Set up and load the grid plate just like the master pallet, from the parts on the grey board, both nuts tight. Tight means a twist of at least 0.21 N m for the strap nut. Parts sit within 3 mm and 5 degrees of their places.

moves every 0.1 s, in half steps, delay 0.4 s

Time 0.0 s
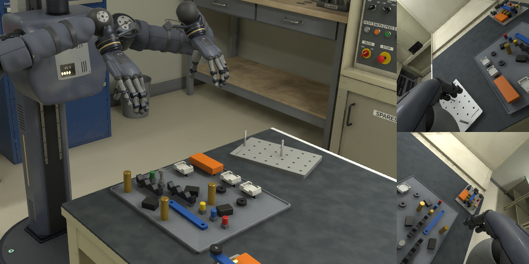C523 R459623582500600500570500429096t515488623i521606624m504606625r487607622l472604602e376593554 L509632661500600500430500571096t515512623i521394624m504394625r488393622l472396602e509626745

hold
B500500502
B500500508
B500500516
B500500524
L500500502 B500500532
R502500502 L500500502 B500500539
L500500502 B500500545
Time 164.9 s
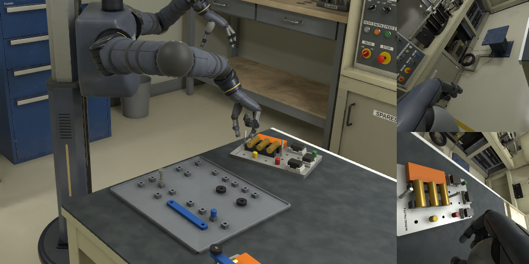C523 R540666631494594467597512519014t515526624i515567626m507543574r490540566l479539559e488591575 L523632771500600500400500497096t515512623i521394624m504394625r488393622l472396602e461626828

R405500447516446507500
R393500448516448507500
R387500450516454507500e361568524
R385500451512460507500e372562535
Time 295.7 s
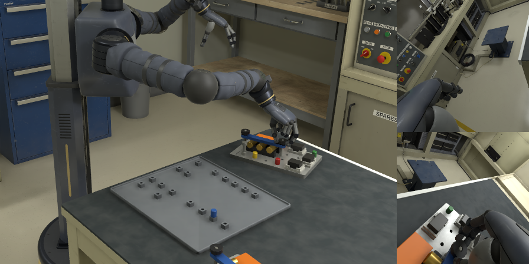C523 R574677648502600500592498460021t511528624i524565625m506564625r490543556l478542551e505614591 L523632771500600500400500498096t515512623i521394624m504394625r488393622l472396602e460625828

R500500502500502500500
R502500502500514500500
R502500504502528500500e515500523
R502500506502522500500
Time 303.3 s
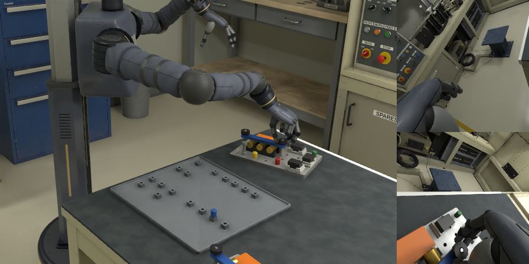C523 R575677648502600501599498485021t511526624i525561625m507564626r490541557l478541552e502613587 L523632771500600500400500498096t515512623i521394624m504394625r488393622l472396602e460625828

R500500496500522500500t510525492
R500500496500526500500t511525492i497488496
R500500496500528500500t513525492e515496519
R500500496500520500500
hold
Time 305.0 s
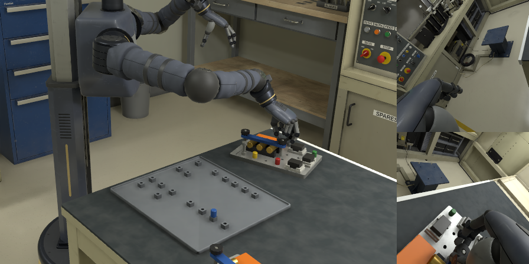C523 R575677649503600501593498464015t521530623i524557624m505564626r490543556l478542551e505614591 L523632771500600500400500498096t515512623i521394624m504394625r488393622l472396602e461625828

Rt495491500i500511500m500508500r500499504l500498503
Rt493491501i500513500l500499503
R498500502500500500500t492492500i499511500m501504499r500498507l501498506
Rt496499500i499503500l500499503
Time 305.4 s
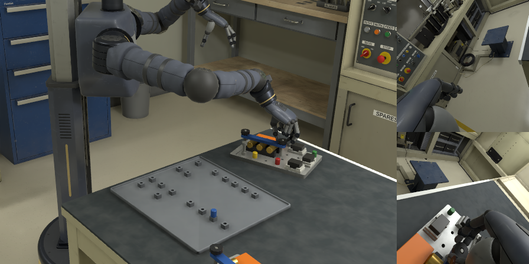C523 R575677648502600500593498464022t523527624i525562625m505567626r490543556l478542551e505613591 L523632771500600500400500498096t515512623i521394624m504394625r488393622l472396602e461625828

Rr499500503l500500503
R500498500r500500502l500500502
R500496500r500500502
hold
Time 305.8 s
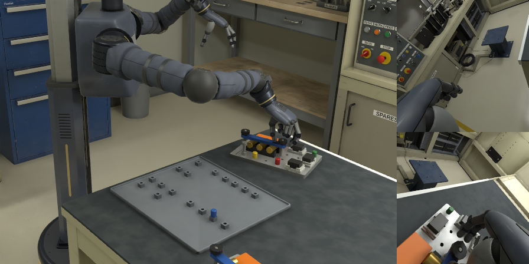C523 R575677648502600500593498464042t516518624i524575625m506574625r490541560l478540555e505613591 L523632771500600500400500498096t515512623i521394624m504394625r488393622l472396602e461625828

R500496500r500500501l501500501
hold
hold
R500500498l500499501
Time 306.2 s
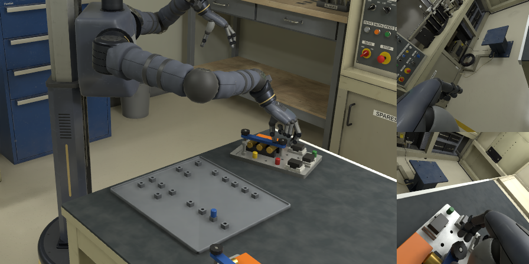C523 R575677648502600500593498464041t515519624i523575625m506574625r490541565l478540558e505613591 L523632771500600500400500498096t515512623i521394624m504394625r488393622l472396602e461625828

hold
Rt500497500i500503500m500504500
R500490500t500495500i500505500m500505500
R498474500
R494452500
R486434499
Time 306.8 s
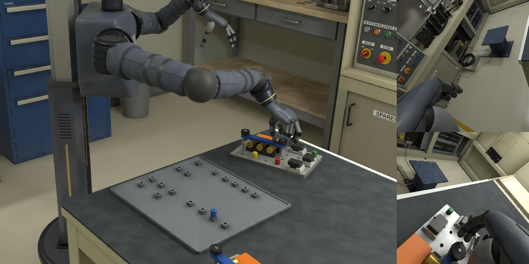C523 R575677648502600500593498464041t515519624i523575625m506574625r490541566l479539560e505613591 L523632771500600500400500498096t515512623i521394624m504394625r488393622l472396602e460625828

R470420500e485460481
R454414499e481458477
R450424497e479464477
R454440497e481472481
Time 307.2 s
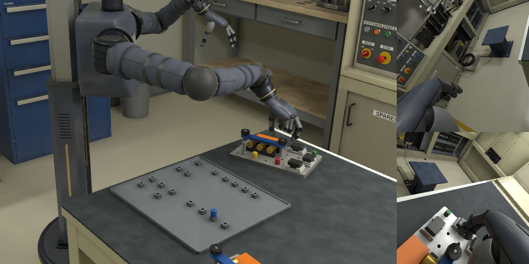C523 R574671648502600500593498464050t515514624i523579625m506579625r490541566l479539560e505611590 L523632771500600500400500498096t515512623i521394624m504394625r488393622l472396602e460625828

R466458498e487482489
R478474499e492486492
R486488501
hold
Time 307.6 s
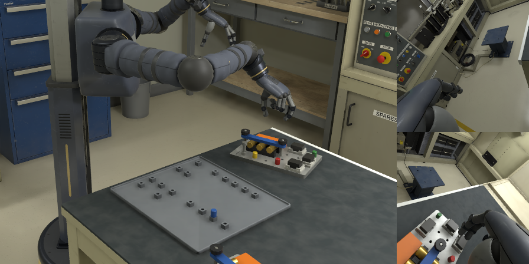C523 R565653647502600500593498464050t515514624i523579625m506579625r490541566l479539560e501603585 L523632771500600500400500498096t515512623i521394624m504394625r488393622l472396602e460625828

hold
hold
hold
hold
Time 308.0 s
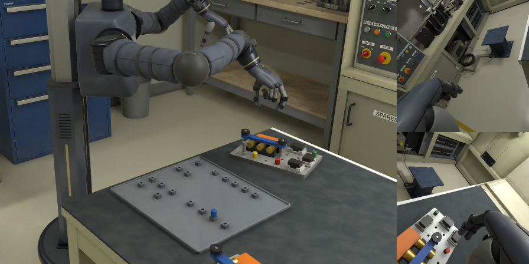C523 R560647647502600500593498464050t515514624i523579625m506579625r490541566l479539560e499599583 L523632771500600500400500498096t515512623i521394624m504394625r488393622l472396602e460625828

hold
hold
hold
hold
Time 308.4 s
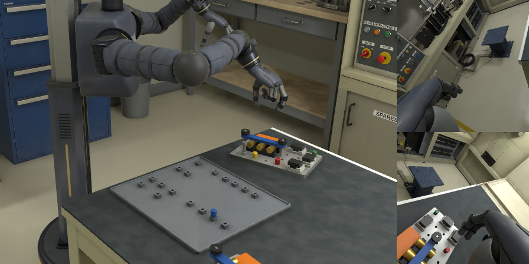C523 R560647647502600500593499464050t515514624i523579625m506579625r490541566l479539560e499599583 L523632771500600500400500498096t515512623i521394624m504394625r488393622l472396602e460625828

hold
hold
hold
hold
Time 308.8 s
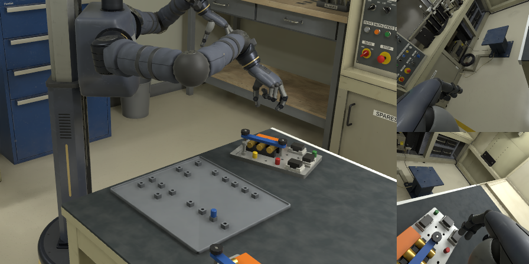C523 R560647647502600500593499464050t515514624i523579625m506579625r490541566l479539560e499599583 L523632771500600500400500498096t515512623i521394624m504394625r488393622l472396602e460625828

done
